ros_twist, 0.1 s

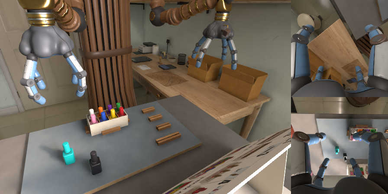R 500 -456 217, 0 0 -100, 82 58 0, 120, tips 0 -70 178, 70 0 179, 0 70 179, -69 0 179. L 599 222 218, 0 -1 -100, 0 -100 1, 195, tips 0 110 179, 110 0 179, 0 -110 179, -110 0 179. Camera 1020 -528 445, -68 54 -49, 61 79 2

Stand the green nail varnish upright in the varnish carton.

right_twist: {linear: {x: 0.001, y: -0.011, z: 0.004}, angular: {x: 0.00, y: 0.00, z: 0.00}}
right_gripper: {position: 0.120}
right_thumb: {thumb_x: 0.000, thumb_y: 0.000, thumb_z: 0.000}
right_index: {index_x: 0.000, index_y: 0.000, index_z: 0.000}
right_middle: {middle_x: 0.000, middle_y: 0.000, middle_z: 0.000}
right_ring: {ring_x: 0.000, ring_y: 0.000, ring_z: 0.000}
left_twist: {linear: {x: 0.000, y: 0.000, z: 0.000}, angular: {x: 0.00, y: 0.00, z: 0.00}}
left_gripper: {position: 0.195}
left_thumb: {thumb_x: 0.000, thumb_y: 0.000, thumb_z: 0.000}
left_index: {index_x: 0.000, index_y: 0.000, index_z: 0.000}
left_middle: {middle_x: 0.000, middle_y: 0.000, middle_z: 0.000}
left_ring: {ring_x: 0.000, ring_y: 0.000, ring_z: 0.000}
